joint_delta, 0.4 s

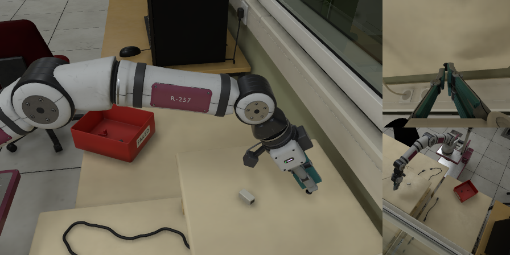R joints 10 53 3 46 -3 47 2, 1141 -122 309, 55 -8 -83, 15 99 0, 5. Torso joints 306. Camera 828 -595 839, 11 79 -60, 99 -14 -1

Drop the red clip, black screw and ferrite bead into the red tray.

R490478496539498489512495
